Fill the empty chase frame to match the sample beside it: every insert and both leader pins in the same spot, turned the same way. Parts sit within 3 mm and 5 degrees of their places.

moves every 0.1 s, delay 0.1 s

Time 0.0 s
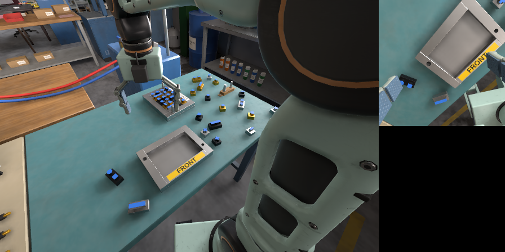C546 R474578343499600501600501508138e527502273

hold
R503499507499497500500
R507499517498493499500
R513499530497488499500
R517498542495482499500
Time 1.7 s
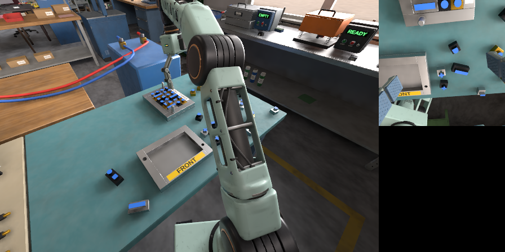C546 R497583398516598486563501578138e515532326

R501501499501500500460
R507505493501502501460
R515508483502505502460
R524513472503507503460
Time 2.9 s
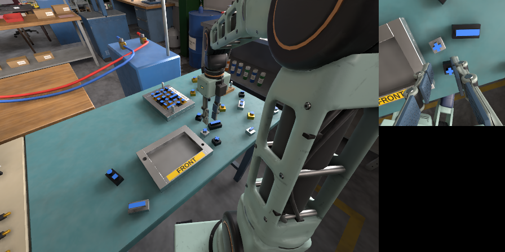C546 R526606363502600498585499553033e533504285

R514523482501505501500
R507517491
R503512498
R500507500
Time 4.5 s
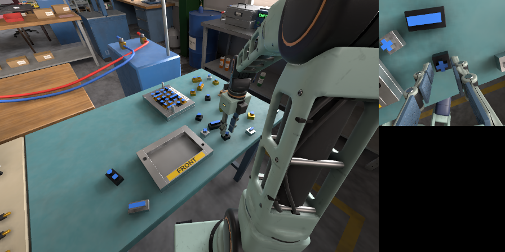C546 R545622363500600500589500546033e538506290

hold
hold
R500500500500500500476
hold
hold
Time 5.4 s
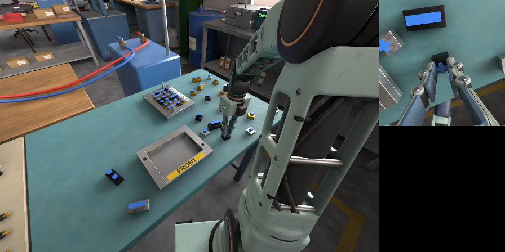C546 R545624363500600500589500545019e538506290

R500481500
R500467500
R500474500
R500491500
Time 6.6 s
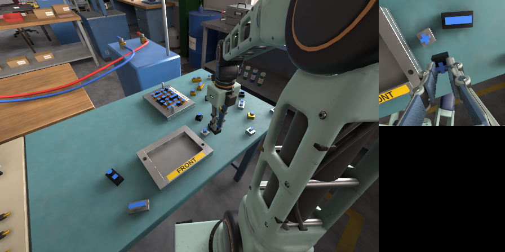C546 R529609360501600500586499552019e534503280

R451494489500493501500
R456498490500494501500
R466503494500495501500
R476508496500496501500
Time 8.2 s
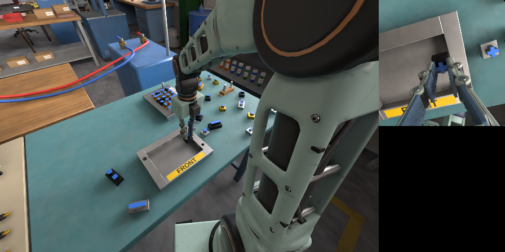C546 R502617354500600500578500562019e530504282

R501509501
R501506500
R500503500
hold
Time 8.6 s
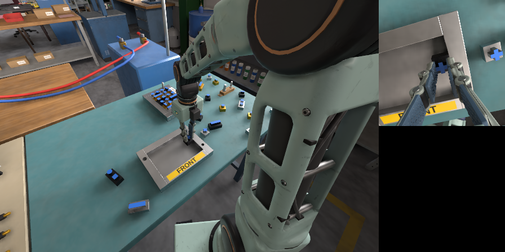C546 R502621354500600500578500562019e529504285

hold
R500501500500500500514
R500501500500500500507
hold
hold
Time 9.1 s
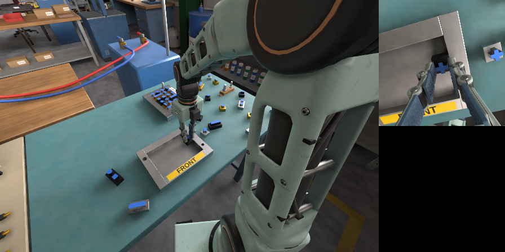C546 R502621354500600500578500562027e529504285

R500494500
R500484500
R509479502500505500500
R523481505500514500500
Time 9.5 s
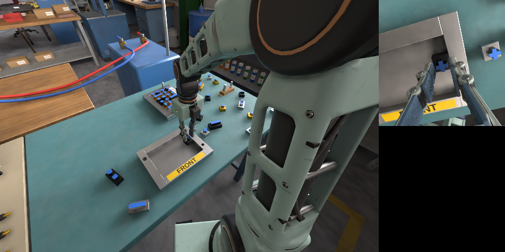C546 R502618354500600500578500562026e530504283

R539486509500524500500
R552490511500532500500
R557493511499535500500
R560495512500537499500
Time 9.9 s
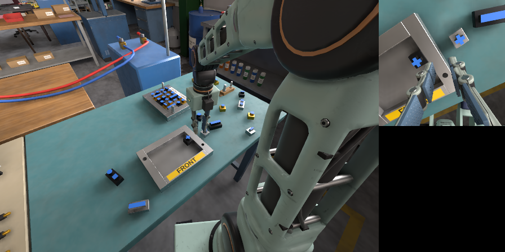C546 R517611357499600501594500534026e532503280

R560497513500538499500
R561498513500538499500
R560499513500537499500
R560501513500537499500
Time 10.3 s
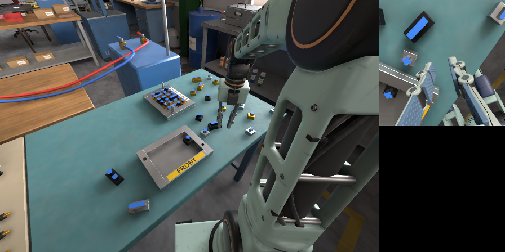C546 R543610363499600500598501478026e536504283

R558503512500536499500
R554505511500534499500
R546507510500529499500
R536509508501522499500
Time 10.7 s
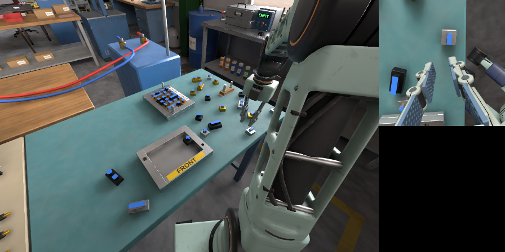C546 R571611369499600500568500427026e542508295

R522511505501513499500
R509510501
R501508501500501499500
hold
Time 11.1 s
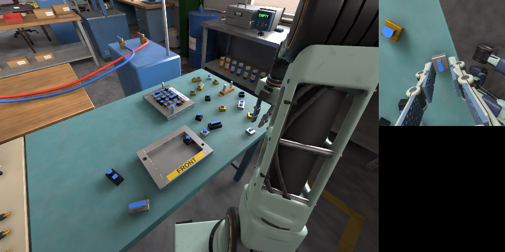C546 R579615370500600500555500417026e544509298

hold
hold
R494509499500500500497
R489518498
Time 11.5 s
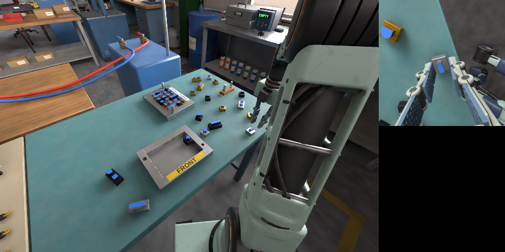C546 R579616370500600500555500416026e544510299

R490519498
R496514499
R499508499
hold
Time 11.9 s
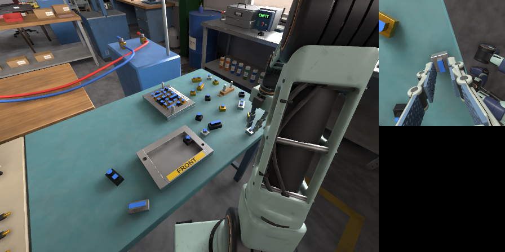C546 R576623370500600500555500416023e543510300

hold
hold
R500500500500500500477
hold
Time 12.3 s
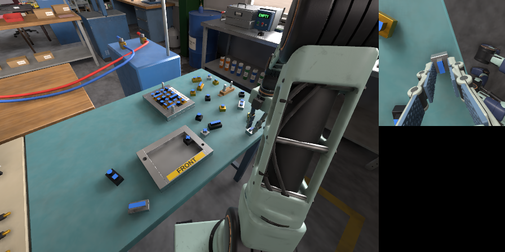C546 R576624370500600500555500416023e543510300

hold
hold
hold
hold
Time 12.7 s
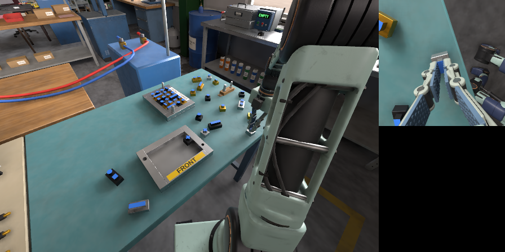C546 R576624370500600500555500416008e543510300

R500497500
R500481500
R501467500
R501474500
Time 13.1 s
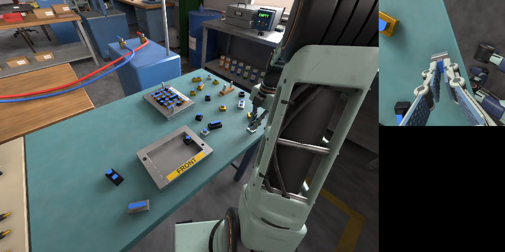C546 R575618369500600500555500416008e543510299

R500491500
R500499501500500500500
hold
R500500500
Re495501502
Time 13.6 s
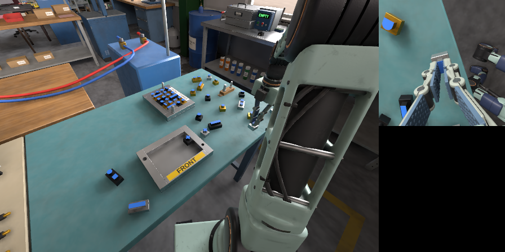C546 R576614370500600500555500416008e543508296

Re489501505
Re486502506
Re485502507
Re484503507
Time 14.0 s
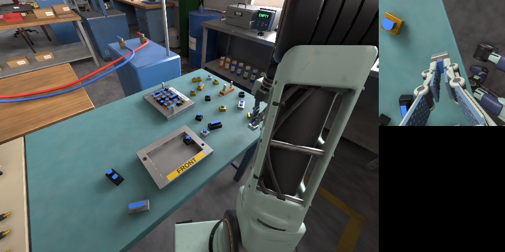C546 R576614370500600500555500416008e539509298

Re483503508
Re483505508
Re482505509
Re481506510
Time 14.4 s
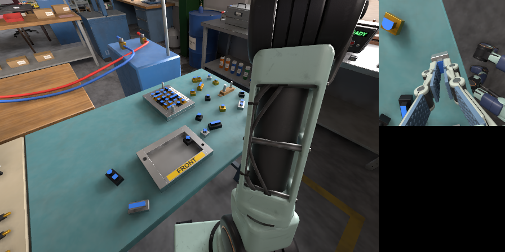C546 R576614370500600500555500416008e532510301

R500499500e480508511
Re479510512
Re479511512
R491498496500495500500
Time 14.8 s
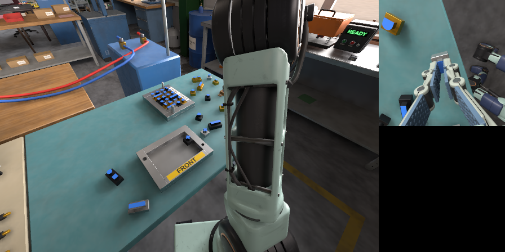C546 R576614370500600500555500416008e523514306

R476496490500488500500
R462493482500481500500
R452491477500475500500
R447491475499473500500
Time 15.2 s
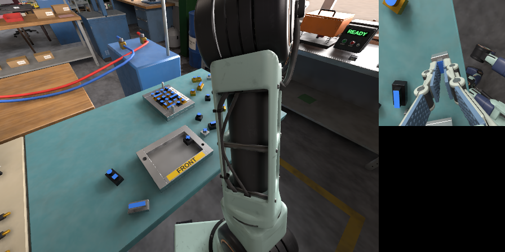C546 R566613366500600501568500426008e519510298

R447492476499473500500
R445493476499472501500
R445492475499472501500
R447493475499473501500
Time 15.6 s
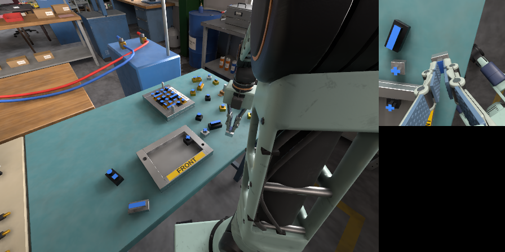C546 R543609355501600501592499460008e527502276

R445494475499472501500
R446495475499472501500
R446495475499472501500
R445496475499472501500
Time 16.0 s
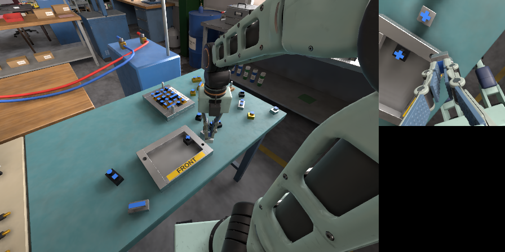C546 R520607344501600501600499501008e539501266

R446498476499473501500
R447500476499473500500
R450501478499474500500
R459503482499479501500
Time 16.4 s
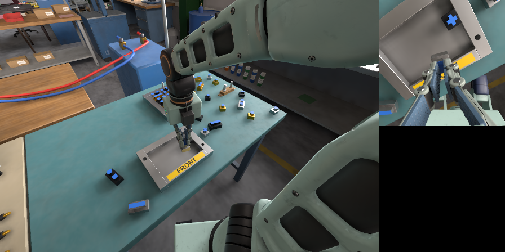C546 R493606332501600500589499546008e537501266

R469506486500484501500
R482509492500491501500
R493510497
R499507500
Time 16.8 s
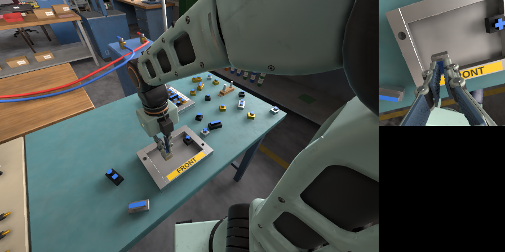C546 R482609327501600501578499563008e533501267

R501502501500500501500
hold
hold
hold
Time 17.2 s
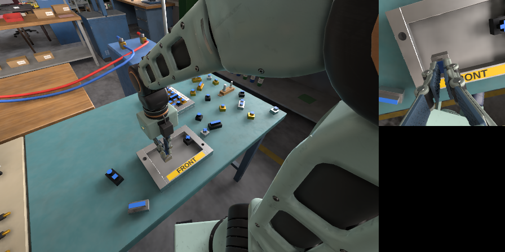C546 R482611327500600500578500563008e532501267

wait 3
Re503499503
R500499500
hold
Re505501504
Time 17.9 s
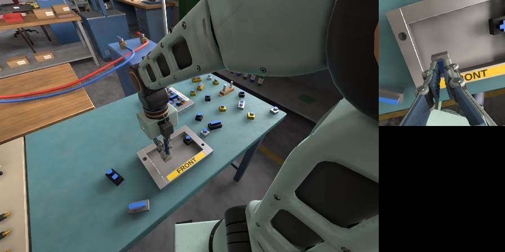C546 R482611327500600500578500563008e532501267

hold
Re508501506
hold
Re511501509
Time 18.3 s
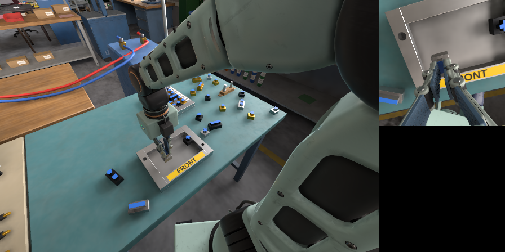C546 R482611327500600500578500563008e535501269

R500499500e516501514
Re519503517
Re520504519
R500500501e520505521
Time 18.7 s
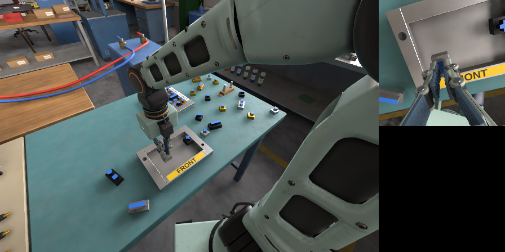C546 R482611327500600500578500563008e540502274

R500506501e509503514
R500513500e498502506
R499514499e494500503
R499512500
